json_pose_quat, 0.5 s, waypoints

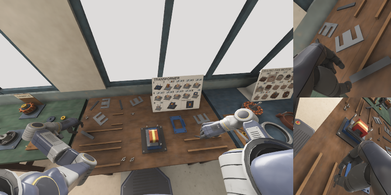R 273 -378 929, 1 0 -100, 2 100 0, 5, tips 15 33 125, 15 62 125, 7 45 63, -10 43 56, -22 42 51. L 438 437 870, 0 0 -100, -85 52 0, 18, tips 15 -24 124, 15 -70 126, 6 -43 74, -10 -40 66, -21 -40 59. Base. Camera 110 -9 1541, 65 -7 -76, -10 -99 0
{"right": {"position": [0.273, -0.378, 0.929], "rotation": [0.003, 0.008, 1.000, -0.001], "gripper": 0.005, "thumb": [0.015, 0.033, 0.125], "index": [0.015, 0.062, 0.125], "middle": [0.007, 0.045, 0.063], "ring": [-0.010, 0.043, 0.056], "little": [-0.022, 0.042, 0.051]}, "left": {"position": [0.438, 0.437, 0.870], "rotation": [0.000, -0.490, 0.871, -0.001], "gripper": 0.018, "thumb": [0.015, -0.024, 0.124], "index": [0.015, -0.070, 0.126], "middle": [0.006, -0.043, 0.074], "ring": [-0.010, -0.040, 0.066], "little": [-0.021, -0.040, 0.059]}, "base": [0.000, 0.000, 0.000]}

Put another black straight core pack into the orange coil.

{"right": {"position": [0.317, -0.248, 1.000], "rotation": [0.005, 0.008, 1.000, 0.017], "gripper": 0.000, "thumb": [0.017, 0.046, 0.121], "index": [0.017, 0.049, 0.121], "ring": [-0.010, 0.044, 0.056], "little": [-0.021, 0.042, 0.051]}, "left": {"position": [0.439, 0.438, 0.870], "thumb": [0.014, -0.024, 0.125], "ring": [-0.010, -0.040, 0.065]}}
